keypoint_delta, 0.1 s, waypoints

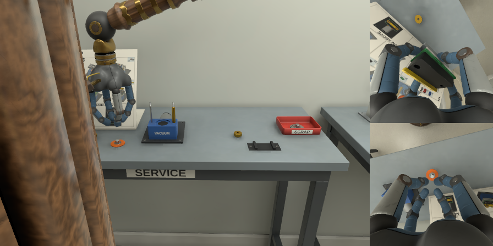R -233 371 826, 1 100 -1, -51 1 86, 27, tips 0 -23 178, 23 0 178, 0 23 179, -23 0 179. L -437 301 917, 0 100 0, -5 0 -100, 38, tips 0 32 176, 51 1 178, 0 -26 173, -52 2 177. Base. Camera 465, -1 43 90, 100 2 0

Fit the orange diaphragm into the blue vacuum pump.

R500519500500500497495499505t500501500i500500500m500500500r500500500 L502498499500500515498500485t500494497i469503486m499501500r529504489 B500500500
